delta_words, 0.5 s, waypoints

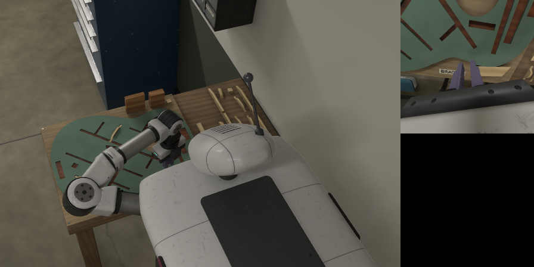R -16 1348 925, -1 100 0, 72 0 69, 15. Base. Camera 1404, 6 78 62, 100 -7 0

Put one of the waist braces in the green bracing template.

R right 191 down 4 away 45 cw 18 B500500500
